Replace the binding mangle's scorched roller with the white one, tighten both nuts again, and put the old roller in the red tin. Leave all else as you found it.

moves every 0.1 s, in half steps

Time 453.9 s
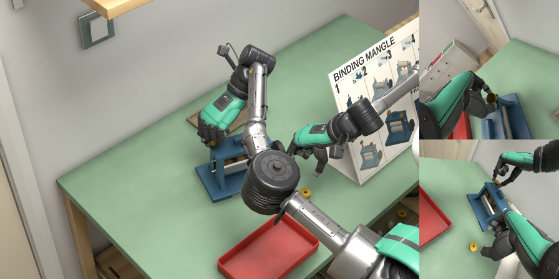C545 R557762493500600500413500550026t515518625i516575626m506544574r490540566l479539559e645717536 L504753507500600501581500559012t515473625i516437626m507455563r490458556l478458551e530712437

L500498500500498500500
hold
hold
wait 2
L500498500e503488498
L500496500
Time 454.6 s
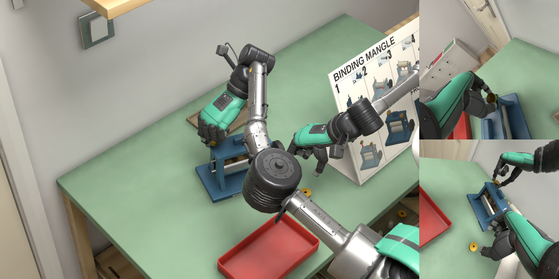C545 R557762493500600500413500550026t515518625i516575626m506544574r490540566l479539559e645716536 L504753507500600500580500560012t515472625i515436626m507456563r490457556l478458551e531711437

hold
L500498500
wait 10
L502500499
hold
hold
hold
hold
hold
Lt501494498i501507498
Lt499500500i500501500
Lt500501500i500499500
Lt500501500i500498500
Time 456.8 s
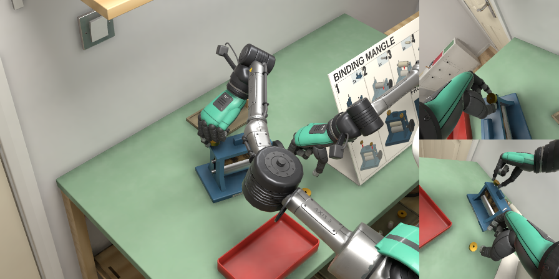C545 R557762493500600500413500550026t515518625i516575626m506544574r490540566l479539559e645716536 L504753507500600500580500560015t514474625i515434626m507456563r490457556l478458551e531711437

Lt500502500i500498500
Lt500503500i500498500
Lt500504500i500495500m500500502r500501504l501502502
Lt501502500m500501507l500501503
Lm500501509r500502507l501502506
Li500500499l500501504
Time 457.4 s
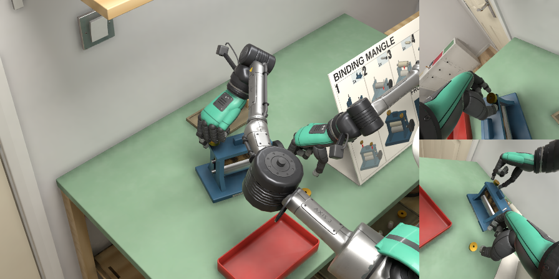C545 R557762493500600500413500550026t515518625i516575626m506544574r490540566l479539559e645716536 L504753507500600500580500561020t515477625i515429626m507457569r490459560l478459554e531711437

Lm500500502r500500503
Lm500500502r500500502l500500502
Lr500500502
Lt500499500l500500502
Lr500500502
Lm499500501
Ll501501501
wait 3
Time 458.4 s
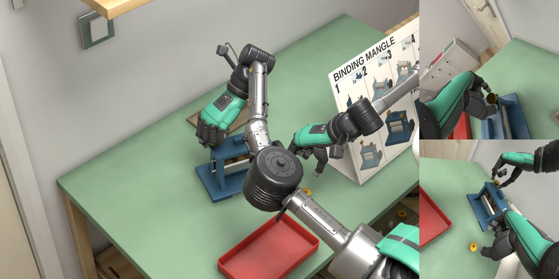C545 R557762493500600500413500550026t515518625i516575626m506544574r490540566l479539559e645716536 L504753507500600500580500561019t515477625i515429625m506457574r490459566l479461560e531711437

L500498500500512500500
L500498500500534500500
L499498498500548500500
L501500497500554500500
L502500499500558500500
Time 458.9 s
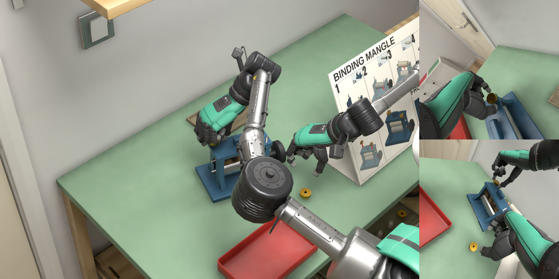C545 R557762493500600500413500550026t515518625i516575626m506544574r490540566l479539559e645716536 L504753507500600500596500529019t515477625i515429625m506457574r490459566l479461560e526710430

L500500500500562500500
L500498500500564500500
L502498499500562500500
L502498499502562499500
L500500500502564499500
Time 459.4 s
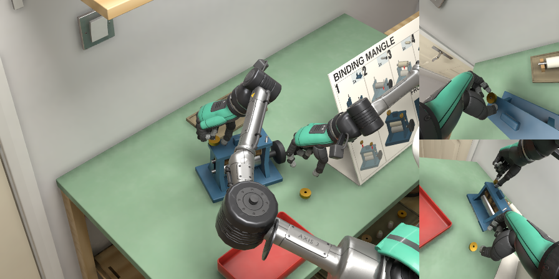C545 R557762493500600500413500550026t515518625i516575626m506544574r490540566l479539559e645716536 L504753507500600500596500471019t515477625i515429625m506457574r490459566l479461560e518711416

L499500498500564500500
L499500498500562500500
L500500500502562499500
L500500500502564499500
L499500498500564500500
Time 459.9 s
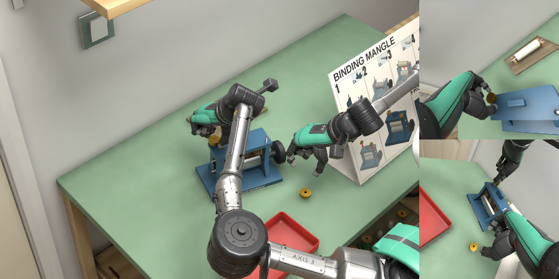C545 R557762493500600500413500550026t515518625i516575626m506544574r490540566l479539559e645716536 L504753507500600500564500423019t515477625i515429625m506457574r490459566l479461560e514715404

L499498498500562500500
L500498500502562499500
L500500500500564500500
L499500498500564500500
L500500500500564500500
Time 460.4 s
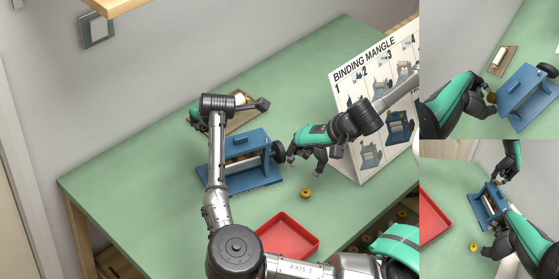C545 R557762493500600500413500550026t515518625i516575626m506544574r490540566l479539559e645716536 L504753507500600500512500401019t515477625i515429625m506457574r490459566l479461560e513720400

L500498500500564500500
L500498500500564500500
L502500499500562500500
L502500499500562500500
L500500500500560500500
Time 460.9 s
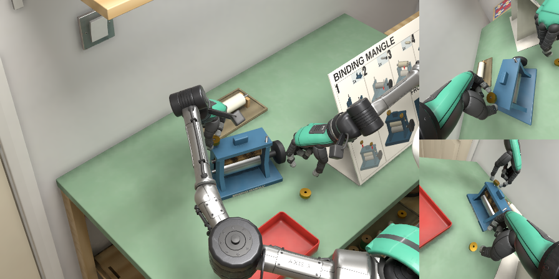C545 R557762493500600500413500550026t515518625i516575626m506544574r490540566l479539559e645716536 L504753507500600500456500410019t515477625i515429625m506457574r490459566l479461560e514725408

L500500500500556500500
L500500500500550500500
L500498500500546500500
L500500500498544501500
L503500501498532501500
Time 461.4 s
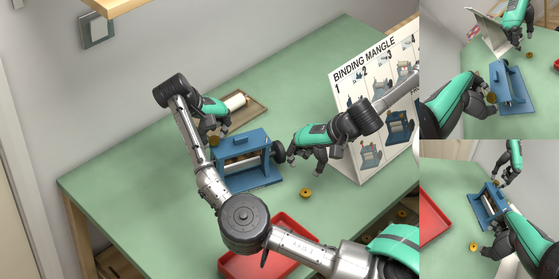C545 R557762493500600500413500550026t515518625i516575626m506544574r490540566l479539559e645716536 L504753507500600500422500437019t515477625i515429625m506457574r490459566l479461560e518724421

hold
hold
L499498498500500500500
hold
hold
hold
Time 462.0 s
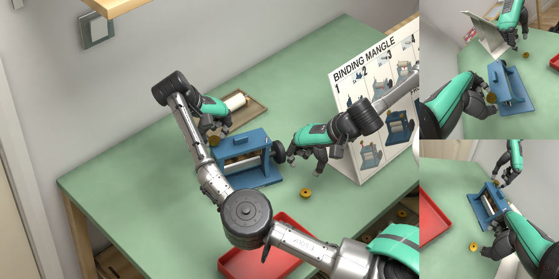C545 R557762493500600500413500550026t515518625i516575626m506544574r490540566l479539559e645716536 L504753507500600500420500439019t515477625i515429625m506457574r490459566l479461560e520724424

Lt500495500i500503500
Lt500494500i500504500
Lt500494500i500504500
Lt500495500i500504500
Lt500500499i500504500
Lt500497499i500502500
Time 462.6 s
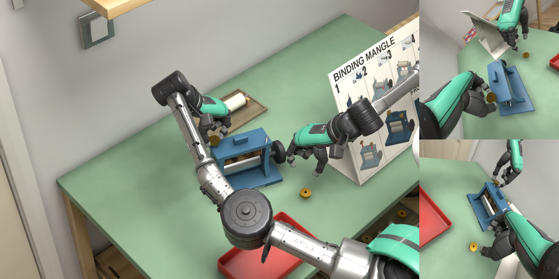C545 R557762493500600500413500550026t515518625i516575626m506544574r490540566l479539559e645716536 L504753507500600500420500439012t515472625i515433626m506457574r490459566l479461560e520724424

Lt500493498i500506498m500499499r500500499l500500499
Lt501488497i501510497m501500497r500500497l500500497
Lt501487497i501511497l501500497
Lm500500497r500500497
Lm500500497r500500497l501499497
Lm500500497
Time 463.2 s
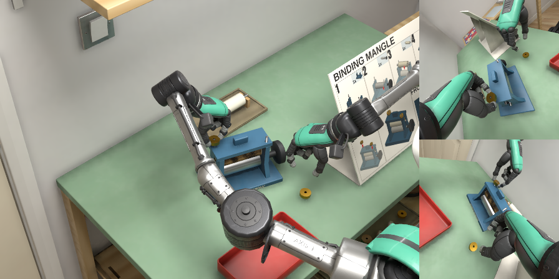C545 R557762493500600500413500550026t515518625i516575626m506544574r490540566l479539559e645716536 L504753507500600500420500439010t515471624i515434625m506457570r490460562l480461556e520724424

Lm500500497r500500497l500500498
Lm500500497r500499497l500500498
hold
Lm500500497r500499497l500499498
hold
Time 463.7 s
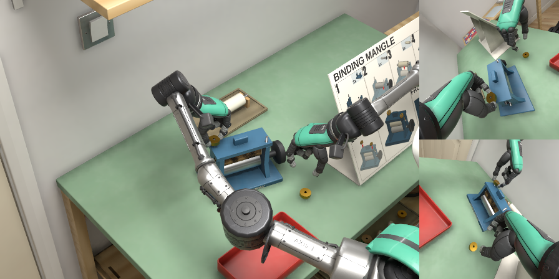C545 R557762493500600500413500550026t515518625i516575626m506544574r490540566l479539559e645716536 L504753507500600500420500439010t515471624i515434625m507457566r490459558l479460553e520724424

hold
Lm500499498r500499499l500499499
hold
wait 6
L500498500500494500500
L500500500500478500500
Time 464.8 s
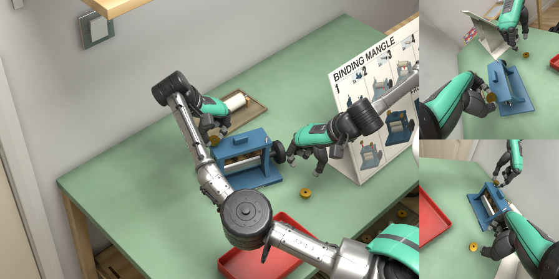C545 R557762493500600500413500550026t515518625i516575626m506544574r490540566l479539559e645716536 L504753507500600500421500438011t515471624i515434625m507456563r490458557l478459551e519724423

L500500500500462500500
L501498497500454500500
L501498497500452500500
L500500500500450500500
L500500500503444501500
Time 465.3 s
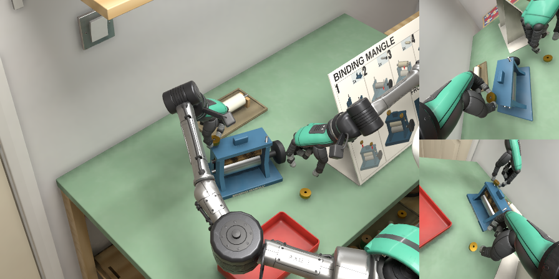C545 R557762493500600500413500550026t515518625i516575626m506544574r490540566l479539559e645716536 L504753507500600499452499413011t515470624i515434625m507456563r490458557l478459551e515726411

L500498500503436501500
L500500500500430500500
L500500500499426498500
L500500500500422500500
L500500500500420500500
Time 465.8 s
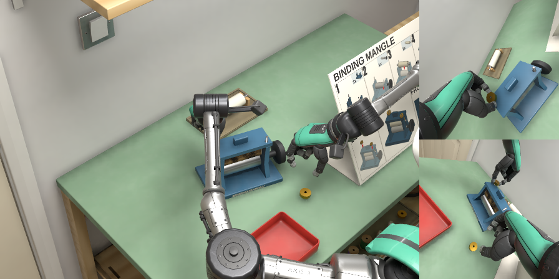C545 R557762493500600500413500550026t515518625i516575626m506544574r490540566l479539559e645716536 L504753507500600499513499401011t515470624i515434625m507456563r490458557l478459551e513725401

L500500500500418500500
L500500500500418500500
L500500500500418500500
L500498500500418500500
L500500500500416500500
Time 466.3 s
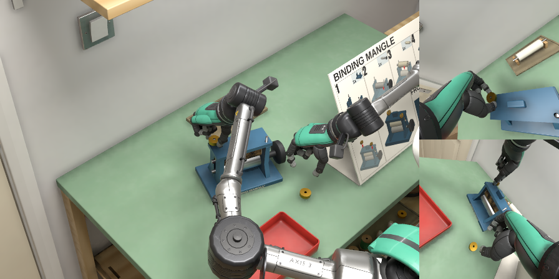C545 R557762493500600500413500550026t515518625i516575626m506544574r490540566l479539559e645716536 L504753507500600500577500436011t515470624i515434625m507456563r490458557l478459551e514721407

L500500500500416500500
L500498500500418500500
L498500501500418500500
L501500502498418501500
L503500501498428501500
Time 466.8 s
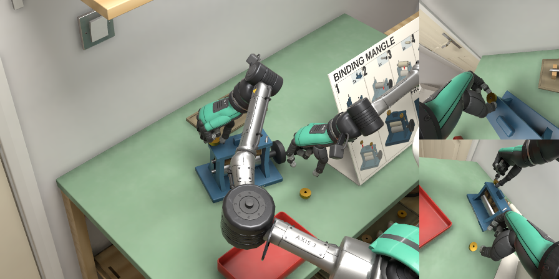C545 R557762493500600500413500550026t515518625i516575626m506544574r490540566l479539559e645716536 L504753507500600501600500506011t515471625i515435625m507456563r490458557l478459551e520719424

L501500502500444500500
L500500500500454500500
L500500500500458500500
L500500500500458500500
L500498500500458500500
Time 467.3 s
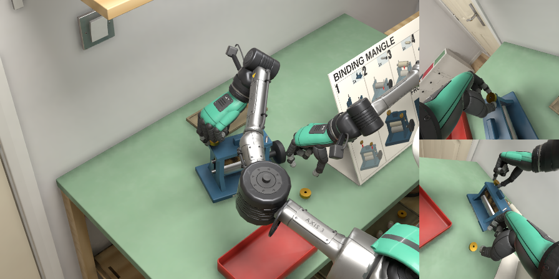C545 R557762493500600500413500550026t515518625i516575626m506544574r490540566l479539559e645716536 L504753507500600501587500549011t514471625i515434625m507456563r490458557l478459551e527715435

L500498500500470500500
hold
hold
hold
L500498500500500500500
hold
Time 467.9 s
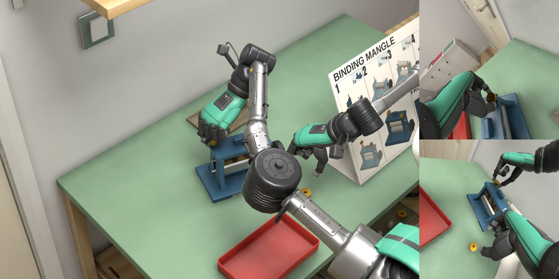C545 R557762493500600500413500550026t515518625i516575626m506544574r490540566l479539559e645716536 L504753507500600501580500560011t514471625i515434625m507456563r490458557l478459551e531712438

Le502490499
L499496498
L502496499
Le503490498
L500500500e500500500
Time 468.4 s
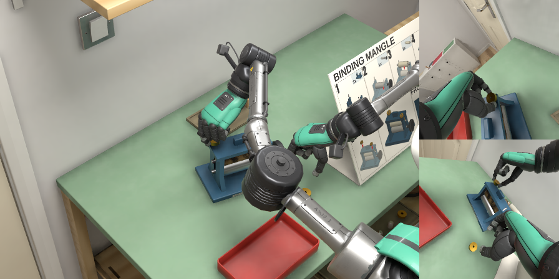C545 R557761493500600500413500550026t515518625i516575626m506544574r490540566l479539559e645717536 L504753507500600501580500560011t514471625i515434625m507456563r490458557l478459551e531710437

R502500499
hold
hold
hold
hold
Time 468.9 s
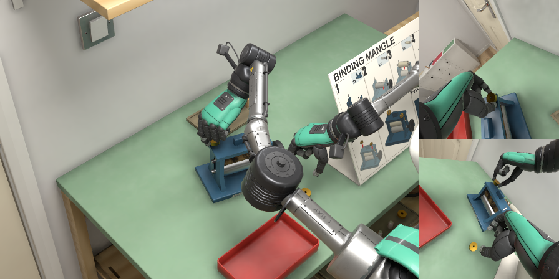C545 R557762493500600500413500550026t515518625i516575626m506544574r490540566l479539559e645717536 L504753507500600501580500560011t514471625i515434625m507456563r490458557l478459551e531711437

hold
hold
Lt503488496i502510497m500499500r500499499
Lt502488496
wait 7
Lt501493499i501506499
Lt500499500i500501500
Lt500501500i500499500
Lt500501500i500499500
Lt500502500i500498500
Lt500502500i500497500
Li500498500
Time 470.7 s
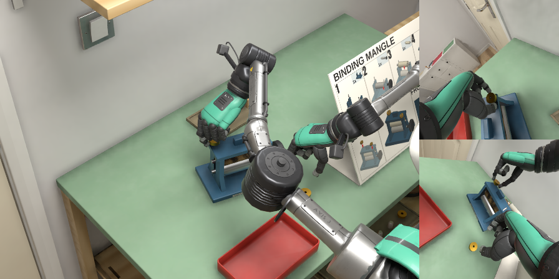C545 R557762493500600500413500550026t515518625i516575626m506544574r490540566l479539559e645717536 L504753507500600501580500560016t514474624i515431625m507455563r490457556l478459551e531711438

Lt501503500m500501503r500502502l500501502
Lm500502507r500503504l500501503
Lm500502507r500502506l501503504
Lm500501507l501501505
Lm500500505
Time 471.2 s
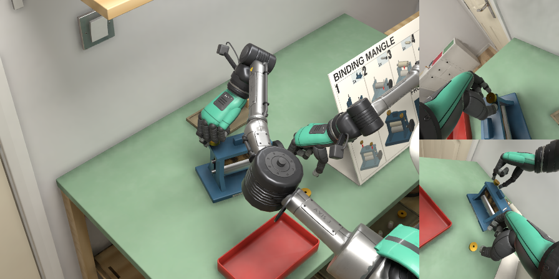C545 R557762493500600500413500550026t515518625i516575626m506544574r490540566l479539559e645717536 L504753507500600501580500560018t515476624i515430625m507457571r490460562l479461556e531711438

Lm500500502r500500502l500500503
Lm499499502r500500502
Lr500500502l500500502
Lr500500502
Lr500500502
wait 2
L502500499500508500500
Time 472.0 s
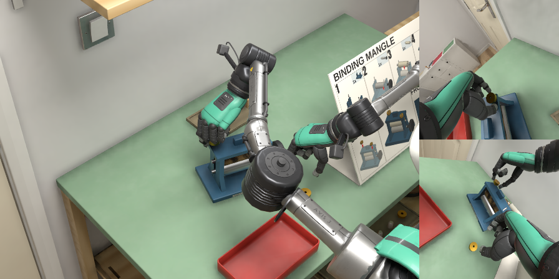C545 R557762493500600500413500550026t515518625i516575626m506544574r490540566l479539559e645717536 L504753507500600501580500560018t515476624i515430625m506456574r490460566l479461560e531711438

L502500499500528500500
L499498498500546500500
L499498498500554500500
L501498497500558500500
L501500497500562500500
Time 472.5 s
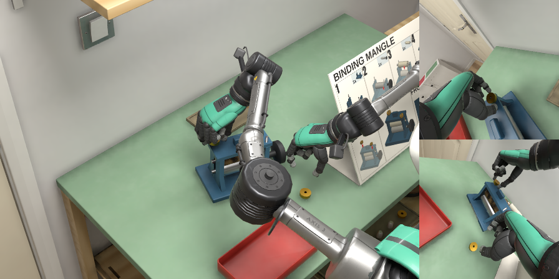C545 R557762493500600500413500550026t515518625i516575626m506544574r490540566l479539559e645717536 L504753507500600500597500525018t515476624i515430625m506456574r490460566l479461560e524710428

L499500498500562500500
L500500500500562500500
L500498500502564499500
L502498499502564499500
L501500497500562500500
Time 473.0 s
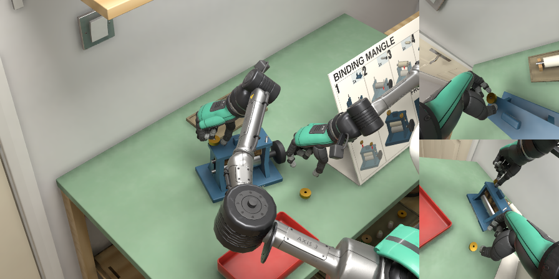C545 R557762493500600500413500550026t515518625i516575626m506544574r490540566l479539559e645717536 L504753507500600500595500468018t515476624i515430625m506456574r490460566l479461560e517712413

L500500500500562500500
L500500500502564499500
L500500500502564499500
L499498498500562500500
L499498498500562500500
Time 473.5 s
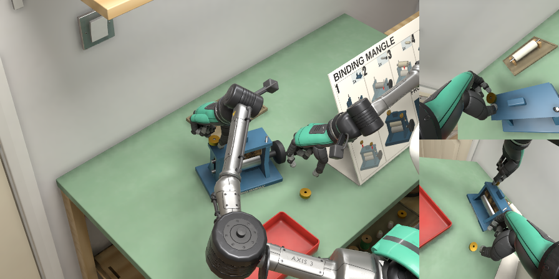C545 R557762493500600500413500550026t515518625i516575626m506544574r490540566l479539559e645717536 L504753507500600500562500421018t515476624i515430625m506456574r490460566l479461560e513717403

L499500498500564500500
L500500500502564499500
L500498500502564499500
L499500498500564500500
L500500500500564500500
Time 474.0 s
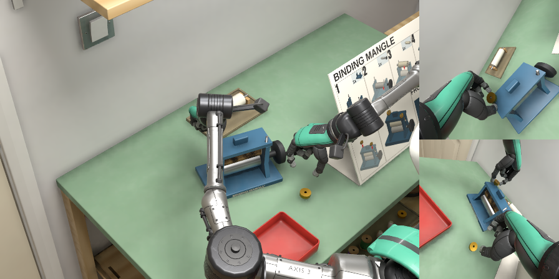C545 R557762493500600500413500550026t515518625i516575626m506544574r490540566l479539559e645717536 L504753507500600500508500400018t515476624i515430625m506456574r490460566l479461560e512722401

L500500500500562500500
L500500500500562500500
L500500500500562500500
L500498500500562500500
L502500499500558500500
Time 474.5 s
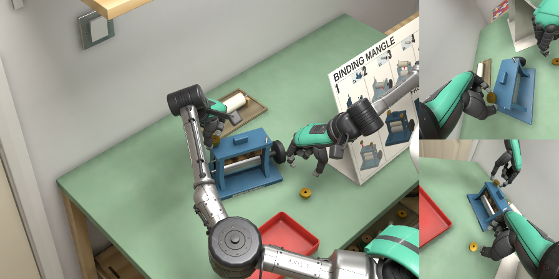C545 R557762493500600500413500550026t515518625i516575626m506544574r490540566l479539559e645717536 L504753507500600500453500412018t515476624i515430625m506456574r490460566l479461560e514726410

L502500499500552500500
L500500500498548501500
L500498500499546503500
L502498499501534502500
L502498499500516500500
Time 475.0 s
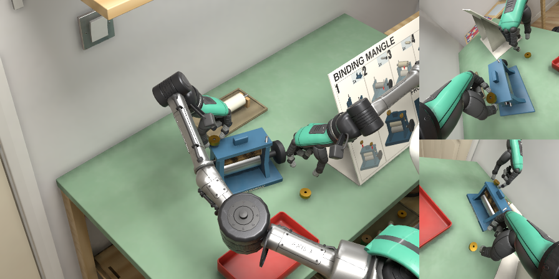C545 R557762493500600500413500550026t515518625i516575626m506544574r490540566l479539559e645717536 L504753507500600500421500438018t515476624i515430625m506456574r490460566l479461560e519725423

hold
hold
L500500500
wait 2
Lt500499500
Lt500495500i499504500
hold
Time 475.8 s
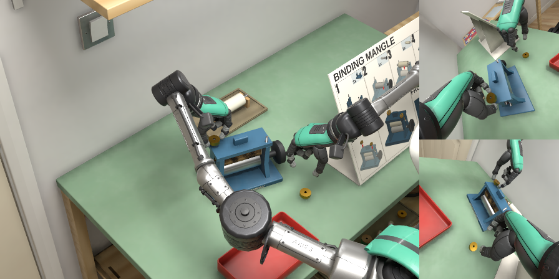C545 R557762493500600500413500550026t515518625i516575626m506544574r490540566l479539559e645717536 L504753507500600500420500440015t515474624i515431625m506456574r490460566l479461560e519724424

Lt500495500i500505500
Lt500501500i500505500
Lt500499500i500501500
Lt501495499i501505499r500500499
Lt501490497i501509497m500500497r500500497l500500498
Lt501488497i501512497l501500497
Lm500500497r500500497
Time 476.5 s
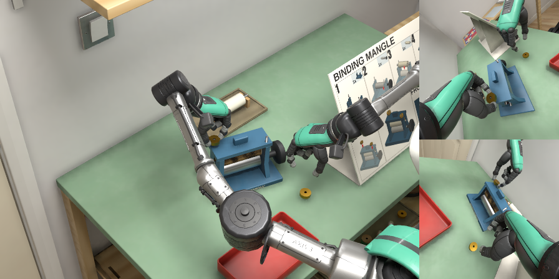C545 R557762493500600500413500550026t515518625i516575626m506544574r490540566l479539559e645717536 L504753507500600500420500440011t515471624i515435625m506456572r490460564l479461558e519724424

Lt501489497i502511497m500500497r500500497l501499497
Lm500500497r500500497
Lm500500497r500500497l500500498
Lm500500497r500500497l500500498
hold
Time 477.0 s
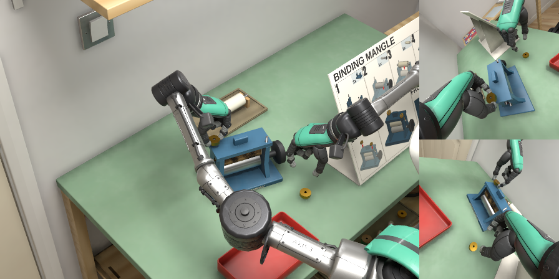C545 R557762493500600500413500550026t515518625i516575626m506544574r490540566l479539559e645717536 L504753507500600500420500440011t515471624i516435625m506456567r490460559l479460554e519724424

Lm500500497r500499498l500499498
hold
Lm500500497r499499498l500499498
hold
hold
Lm500499499r500498499l500499499
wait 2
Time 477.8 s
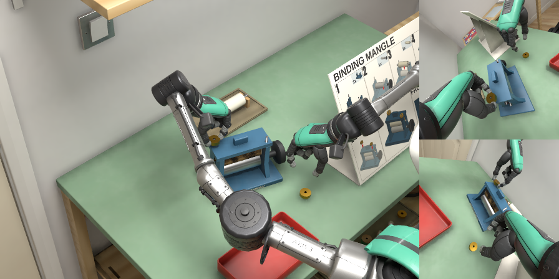C545 R557762493500600500413500550026t515518625i516575626m506544574r490540566l479539559e645717536 L504753507500600500420500440011t515471624i516435625m506455562r490457556l478458550e519724424

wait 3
L500500500500496500500
L500500500500478500500
L502498499500462500500
L501498497500454500500
L499500498500452500500
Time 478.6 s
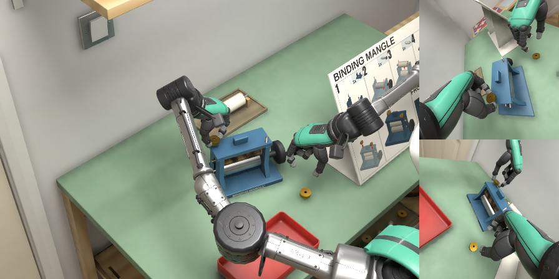C545 R557762493500600500413500550026t515518625i516575626m506544574r490540566l479539559e645717536 L504753507500600500436500423012t514471624i516435625m506455562r490457556l478458550e516726416

L500500500500450500500
L500498500500442500500
L500498500500434500500
L500498500502430499500
L502500499502428499500
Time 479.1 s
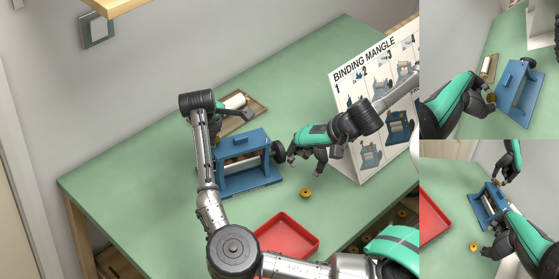C545 R557762493500600500413500550026t515518625i516575626m506544574r490540566l479539559e645717536 L504753507500600500486500401012t515471624i516435625m506455562r490457556l478458550e513726404

L502500499500424500500
L500498500500420500500
L500498500500418500500
L500500500500416500500
L500500500500416500500
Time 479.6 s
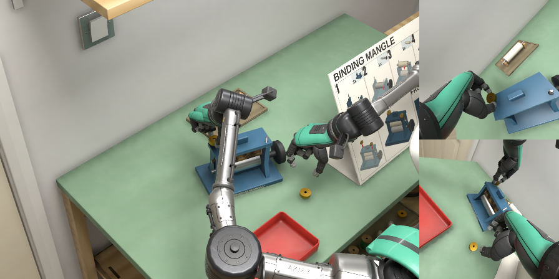C545 R557762493500600500413500550026t515518625i516575626m506544574r490540566l479539559e645717536 L504753507501600500555500416011t515471624i516435625m506455562r490457556l478458550e512723403

L500498500500418500500
L500500500500418500500
L500500500500418500500
L500498500500418500500
L500498500497418499500
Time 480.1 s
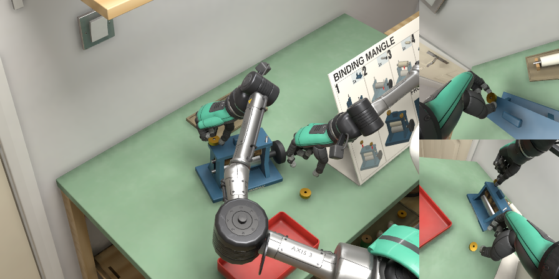C545 R557762493500600500413500550026t515518625i516575626m506544574r490540566l479539559e645717536 L504753507500600502597500476012t515471624i516435625m506455562r490457556l478458550e516720416

L503500501497418499500
L503500501500426500500
L503500501500442500500
L500500500498454501500
L500500500498458501500
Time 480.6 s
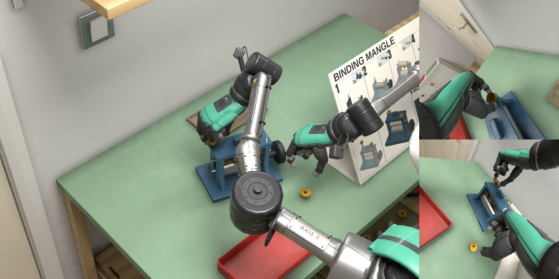C545 R557762493500600500413500550026t515518625i516575626m506544574r490540566l479539559e645717536 L504753507500600501594500535012t515471624i516435625m506455562r490457556l478458550e524719432

L500500500500458500500
L502498499500460500500
L500498500500472500500
hold
hold
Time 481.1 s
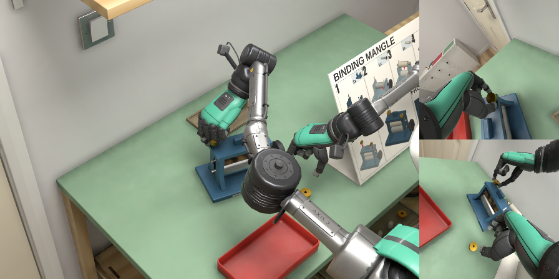C545 R557762493500600500413500550026t515518625i516575626m506544574r490540566l479539559e645717536 L504753507499600501580500560011t515471624i516435625m506455562r490457556l478458550e530712437

L500500500500500500500
L500498500
hold
L500496500e503488498
hold
